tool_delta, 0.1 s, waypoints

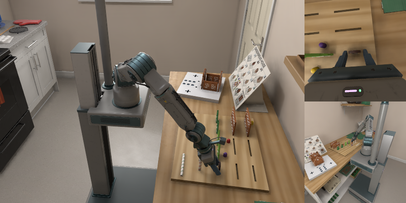R 284 940 885, 50 86 -8, -17 0 -98, 48. Base. Camera 984, -1 55 84, 100 1 0

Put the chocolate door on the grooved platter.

R500500500500499500496 B500500500
